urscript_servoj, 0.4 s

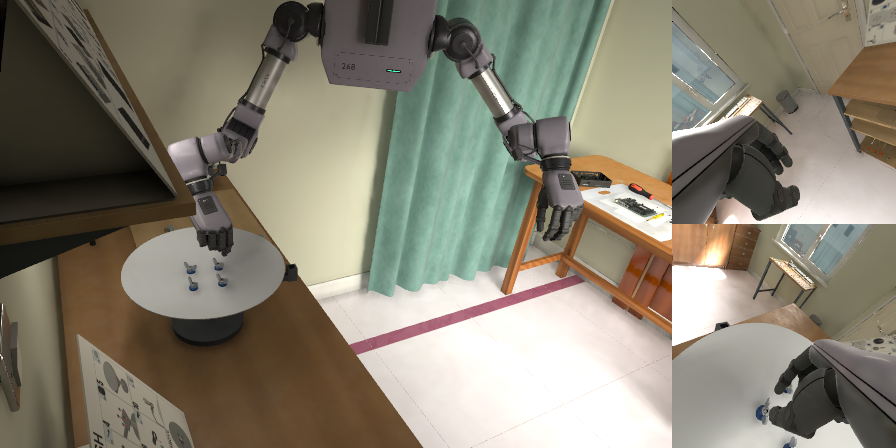R joints 12 22 101 45 -85 -35, 498 -324 193, -6 -3 -100, 73 69 -6, 6, tips 15 32 125, 22 62 126, 5 44 74, -11 40 66, -27 37 60. L joints -1 43 124 27 -82 33, 461 419 307, 0 0 -100, -98 -20 0, 23, tips 15 -28 124, 22 -66 125, 5 -65 125, -11 -40 66, -27 -38 60. Torso joints 630. Base. Camera 1473 -63 857, -87 1 -50, -5 99 9
servoj([0.2018, 0.3904, 1.7624, 0.7800, -1.4893, -0.6164]) # right
rq_move(239) # right
set_thumb([0.015, 0.032, 0.125]) # right
set_index([0.022, 0.062, 0.126]) # right
set_middle([0.005, 0.044, 0.074]) # right
set_ring([-0.011, 0.040, 0.066]) # right
set_little([-0.027, 0.037, 0.060]) # right
servoj([-0.0239, 0.7490, 2.1656, 0.4674, -1.4320, 0.5741]) # left
rq_move(194) # left
set_thumb([0.015, -0.028, 0.124]) # left
set_index([0.022, -0.066, 0.125]) # left
set_middle([0.005, -0.065, 0.125]) # left
set_ring([-0.011, -0.040, 0.066]) # left
set_little([-0.027, -0.038, 0.060]) # left
set_torso([0.630])
set_base([0.000, 0.000, 0.0000])

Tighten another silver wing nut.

servoj([0.1006, 0.1817, 1.8692, 0.1376, -1.3751, 0.0980]) # right
rq_move(240) # right
set_index([0.021, 0.062, 0.125]) # right
set_middle([0.005, 0.044, 0.073]) # right
set_little([-0.027, 0.037, 0.059]) # right
servoj([-0.0229, 0.7471, 2.1652, 0.4655, -1.4332, 0.5726]) # left
set_ring([-0.012, -0.040, 0.066]) # left
